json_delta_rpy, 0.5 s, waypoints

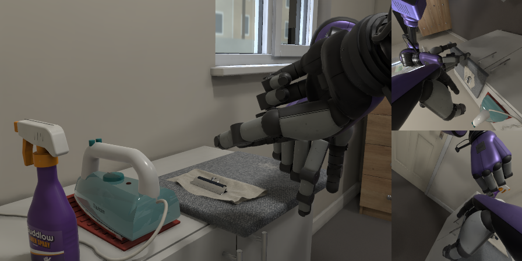R 645 -205 833, 0 0 -100, 70 71 0, 82, tips 26 8 218, 26 157 219, 11 76 130, -17 70 115, -37 68 104. L 839 -93 979, 80 -46 -38, 56 80 20, 23, tips 26 -47 218, 26 -116 219, 11 -77 130, -17 -70 116, -38 -68 104. Camera 949 470 1112, -6 -98 -20, -100 7 -1

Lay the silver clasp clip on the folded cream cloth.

{"right": {"position": {"x": 8.4, "y": -9.3, "z": -5.3}, "rotation": {"roll": 0.1, "pitch": -0.1, "yaw": 0.0}, "thumb": {"thumb_x": 0.0, "thumb_y": -0.4, "thumb_z": 0.0}, "index": {"index_x": 0.0, "index_y": 0.3, "index_z": 0.0}, "middle": {"middle_x": 0.0, "middle_y": 0.0, "middle_z": 0.1}, "ring": {"ring_x": 0.0, "ring_y": 0.1, "ring_z": 0.0}, "little": {"little_x": 0.4, "little_y": -0.6, "little_z": -0.1}}, "left": {"position": {"x": -0.3, "y": -1.0, "z": -0.1}, "thumb": {"thumb_x": 0.2, "thumb_y": 0.0, "thumb_z": 0.0}, "index": {"index_x": -0.5, "index_y": -0.9, "index_z": 0.0}, "middle": {"middle_x": -0.2, "middle_y": 0.2, "middle_z": -0.3}, "ring": {"ring_x": -0.1, "ring_y": -0.7, "ring_z": -0.4}, "little": {"little_x": 0.9, "little_y": 0.0, "little_z": -0.7}}}
